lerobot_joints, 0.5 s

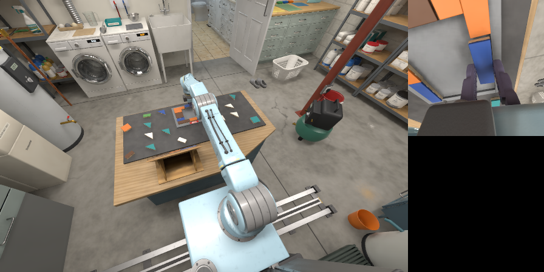R joints 0 79 -3 32 -19 77 -113, 795 -6 44, 7 -1 -100, 100 0 7, 24. Torso joints 595. Base. Camera 10 161 744, 57 -19 -80, -32 -95 0
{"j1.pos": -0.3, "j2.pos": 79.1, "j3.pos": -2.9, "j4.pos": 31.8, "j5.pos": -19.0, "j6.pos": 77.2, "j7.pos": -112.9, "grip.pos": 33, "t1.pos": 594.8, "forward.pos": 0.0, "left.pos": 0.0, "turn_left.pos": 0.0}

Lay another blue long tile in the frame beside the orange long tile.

{"j1.pos": -0.3, "j2.pos": 81.1, "j3.pos": -2.8, "j4.pos": 29.0, "j5.pos": -18.9, "j6.pos": 77.9, "j7.pos": -113.0, "grip.pos": 25, "t1.pos": 594.9, "forward.pos": 0.0, "left.pos": 0.0, "turn_left.pos": 0.0}
